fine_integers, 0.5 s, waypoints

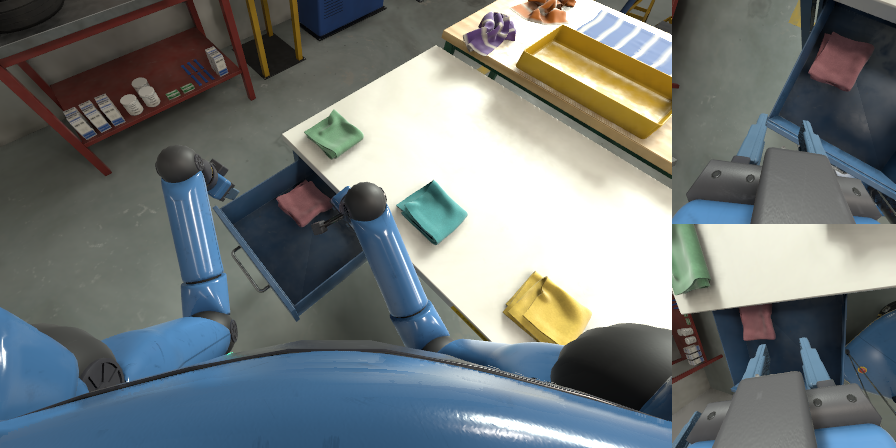R 483 -22 873, 42 13 -90, -66 -63 -40, 44. L 549 287 893, 41 -1 -91, -53 -82 -23, 46. Base. Head 0 62. Camera 95 1 1544, 47 0 -88, 0 -100 0
48347,-2245,87337,-25527,11496,-4809,4432,54896,28743,89316,-28204,8997,-6115,4582,0,0,0,-3,10785

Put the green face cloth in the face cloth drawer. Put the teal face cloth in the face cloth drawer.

46347,-13095,88842,-26232,11996,-4343,4432,60606,19853,89349,-28120,10546,-6977,4582,-15,12,3,-3,10780
